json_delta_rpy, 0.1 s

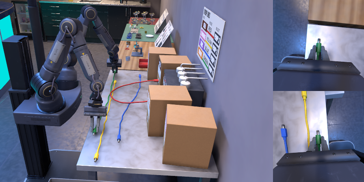R 349 -329 24, 0 -42 -91, -100 -1 0, 17. L 358 447 24, 0 42 -91, 100 0 0, 17. Base. Camera 580 -1331 779, -2 89 -46, 100 4 4

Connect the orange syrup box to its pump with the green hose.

{"right": {"position": {"x": -0.6, "y": 1.7, "z": 16.3}, "grip": 0.00}, "left": {"position": {"x": -0.9, "y": -0.8, "z": 16.9}, "grip": 0.00}}
